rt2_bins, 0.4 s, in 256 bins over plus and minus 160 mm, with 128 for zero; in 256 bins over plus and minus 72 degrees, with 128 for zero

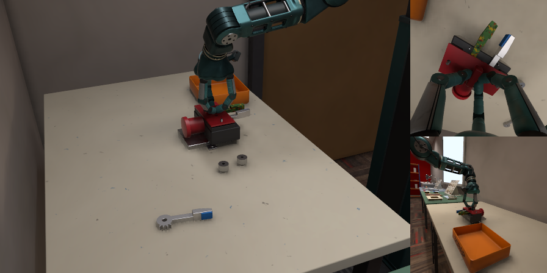R 507 -57 81, 0 0 -100, -6 100 0, 9, tips 0 -23 152, 7 4 147, -7 4 146. Base. Camera 782 850 535, -23 -84 -49, -96 28 -3

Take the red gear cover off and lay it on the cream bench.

0 128 129 132 128 128 128 197 128 133 122 128 126 129 128 127 129 128 128 128
